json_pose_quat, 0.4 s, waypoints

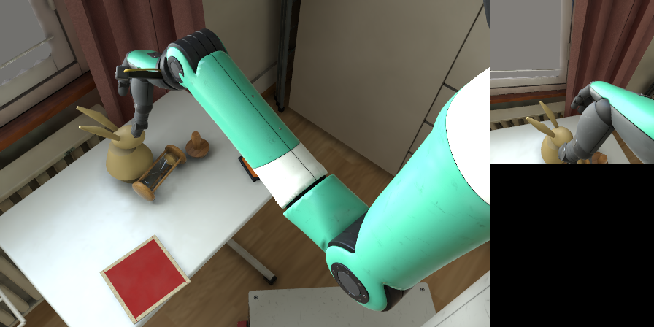R 468 -414 862, 40 10 -91, 26 -97 1, 86, tips 21 5 153, 30 111 154, 6 111 155. Camera 277 177 1525, -3 -56 -83, -100 5 0
{"arm": {"position": [0.468, -0.414, 0.862], "rotation": [0.025, -0.969, -0.129, -0.211], "gripper": 0.086, "thumb": [0.021, 0.005, 0.153], "index": [0.030, 0.111, 0.154], "middle": [0.006, 0.111, 0.155]}}

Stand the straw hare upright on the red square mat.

{"arm": {"position": [0.474, -0.411, 0.861], "rotation": [0.026, -0.969, -0.119, -0.216], "thumb": [0.021, 0.004, 0.153], "index": [0.030, 0.110, 0.154], "middle": [0.006, 0.112, 0.154]}}
